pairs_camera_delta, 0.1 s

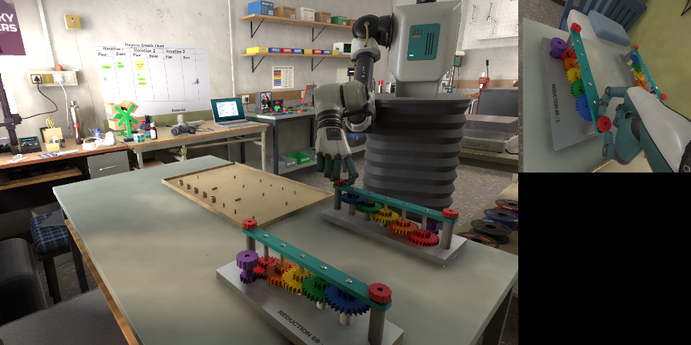R 191 29 750, 2 96 29, -4 29 -95, 7, tips 5 31 107, 30 62 108, 6 44 71, -10 41 63, -21 40 57. Base. Camera 1160, -3 -95 -30

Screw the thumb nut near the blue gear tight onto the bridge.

position x=+0 y=+0 z=+0 grip=-7 thumb thumb_x=+5 thumb_y=+6 thumb_z=-1 index index_x=-4 index_y=-6 index_z=-2 middle middle_x=+0 middle_y=+0 middle_z=+0 ring ring_x=+0 ring_y=+0 ring_z=+0 little little_x=+0 little_y=+0 little_z=+0
